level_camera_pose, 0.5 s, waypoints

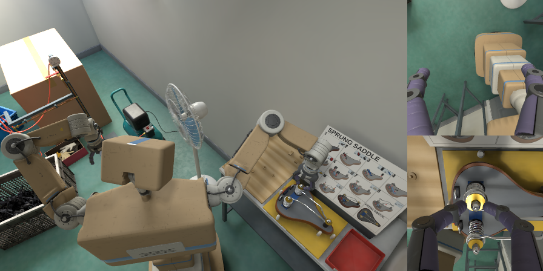R 392 1062 545, 0 100 0, 62 0 -79, 22, tips 0 -20 146, 0 19 146. L -519 939 643, 0 100 0, 99 0 13, 126, tips 0 75 146, 0 -74 147. Base. Camera 1203, -5 77 63, 100 7 0
R598766386500600500562500421022t500500500i500500500 L370735411500600500599500513126t500500500i500500500 B500500500

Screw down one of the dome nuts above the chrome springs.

R598766386500600500600500500012t500505500i500495500
